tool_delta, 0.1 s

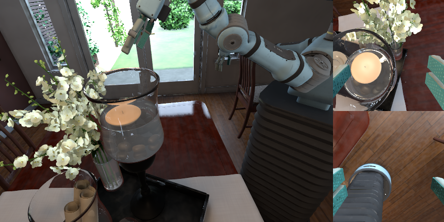R 364 501 1220, 0 100 0, 69 0 72, 120. L -105 137 520, -57 82 -5, 8 12 99, 109. Camera 779, -4 57 82, 100 6 0

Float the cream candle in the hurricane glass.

R500500500500500500501 L507536498500501510500
